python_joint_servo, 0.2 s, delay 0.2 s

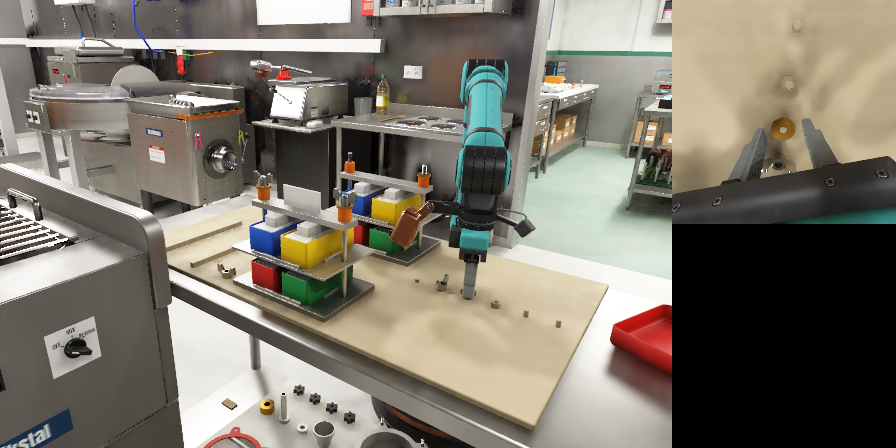R joints -5 5 102 0 73 93, 696 60 41, 0 0 -100, 100 5 0, 44. Base. Camera 1561 106 465, -88 -32 -34, -35 94 1
arm.servo_j([-0.095, 0.085, 1.772, -0.003, 1.282, 1.617])
arm.gripper.move(0.044)
base.move(0.000, 0.000, 0.000)

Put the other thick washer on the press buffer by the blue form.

arm.servo_j([-0.095, 0.089, 1.786, -0.003, 1.264, 1.617])
